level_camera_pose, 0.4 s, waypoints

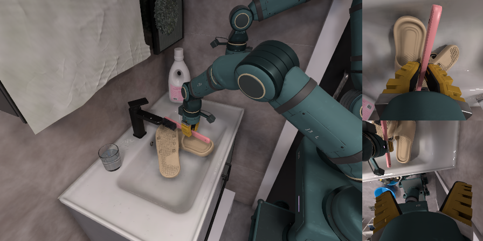R 192 335 716, 0 100 0, 42 0 91, 87. L 28 550 631, -4 100 3, -65 0 -76, 7. Camera 613, -1 62 79, 100 2 0
R548584429500600500542500591087 L507638408496600503435500424007

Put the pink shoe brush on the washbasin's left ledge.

L492639372495600503446500416001
